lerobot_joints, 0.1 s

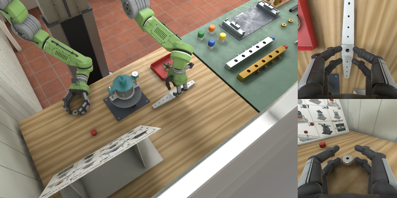R joints -36 -29 26 65 67 87 1, 432 -240 29, 75 -63 -18, -64 -77 0, 37, tips 19 -27 147, 18 26 146, -18 27 146, -18 -27 147. L joints 2 28 26 34 146 107 -36, 623 216 52, 0 0 -100, 100 0 0, 26, tips 18 21 147, 18 -21 147, -18 -21 147, -18 20 147. Torso joints 841. Base. Camera 1019 -218 901, -43 30 -85, 58 82 0
{"right_j1.pos": -35.8, "right_j2.pos": -29.0, "right_j3.pos": 26.2, "right_j4.pos": 64.6, "right_j5.pos": 67.2, "right_j6.pos": 86.5, "right_j7.pos": 1.3, "right_grip.pos": 29, "right_thumb_x.pos": 18.6, "right_thumb_y.pos": -26.8, "right_thumb_z.pos": 146.6, "right_index_x.pos": 18.4, "right_index_y.pos": 25.7, "right_index_z.pos": 146.5, "right_middle_x.pos": -18.4, "right_middle_y.pos": 26.9, "right_middle_z.pos": 146.4, "right_ring_x.pos": -18.4, "right_ring_y.pos": -26.6, "right_ring_z.pos": 146.6, "left_j1.pos": 2.0, "left_j2.pos": 28.5, "left_j3.pos": 25.7, "left_j4.pos": 34.1, "left_j5.pos": 146.2, "left_j6.pos": 106.8, "left_j7.pos": -35.7, "left_grip.pos": 20, "left_thumb_x.pos": 18.2, "left_thumb_y.pos": 20.7, "left_thumb_z.pos": 147.0, "left_index_x.pos": 18.4, "left_index_y.pos": -20.9, "left_index_z.pos": 146.9, "left_middle_x.pos": -18.4, "left_middle_y.pos": -20.5, "left_middle_z.pos": 146.6, "left_ring_x.pos": -18.4, "left_ring_y.pos": 20.3, "left_ring_z.pos": 146.8, "t1.pos": 840.5, "forward.pos": 0.0, "left.pos": 0.0, "turn_left.pos": 0.0}

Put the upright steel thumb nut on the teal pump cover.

{"right_j1.pos": -33.6, "right_j2.pos": -33.1, "right_j3.pos": 29.8, "right_j4.pos": 69.5, "right_j5.pos": 75.3, "right_j6.pos": 81.5, "right_j7.pos": -3.5, "right_grip.pos": 31, "right_thumb_x.pos": 18.6, "right_thumb_y.pos": -27.5, "right_thumb_z.pos": 146.8, "right_index_x.pos": 18.4, "right_index_y.pos": 27.3, "right_index_z.pos": 146.7, "right_middle_x.pos": -18.4, "right_middle_y.pos": 28.1, "right_middle_z.pos": 146.5, "right_ring_x.pos": -18.4, "right_ring_y.pos": -27.9, "right_ring_z.pos": 146.8, "left_j1.pos": 2.0, "left_j2.pos": 28.4, "left_j3.pos": 25.8, "left_j4.pos": 34.2, "left_j5.pos": 146.1, "left_j6.pos": 106.9, "left_j7.pos": -35.8, "left_grip.pos": 20, "left_thumb_x.pos": 18.5, "left_thumb_y.pos": 20.2, "left_thumb_z.pos": 147.1, "left_index_x.pos": 18.4, "left_index_y.pos": -21.2, "left_index_z.pos": 146.7, "left_middle_x.pos": -18.4, "left_middle_y.pos": -20.5, "left_middle_z.pos": 146.6, "left_ring_x.pos": -18.4, "left_ring_y.pos": 20.2, "left_ring_z.pos": 146.9, "t1.pos": 840.6, "forward.pos": -0.1, "left.pos": 0.0, "turn_left.pos": 0.0}
